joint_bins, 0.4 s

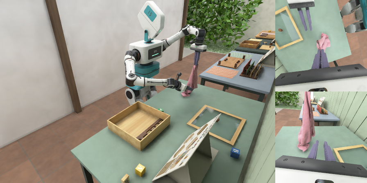R joints 67 46 -78 92 120 -34 -54, 554 -31 148, 27 85 -45, 95 -30 0, 24. L joints 128 18 -115 73 127 -91 -57, 510 113 323, 1 0 -100, -97 23 -1, 3. Torso joints 360. Base. Camera 1051 -1226 801, -60 64 -48, 74 67 -3

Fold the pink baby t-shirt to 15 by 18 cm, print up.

122 111 130 104 128 122 117 49 111 125 127 112 114 140 116 3 128 128 128 128
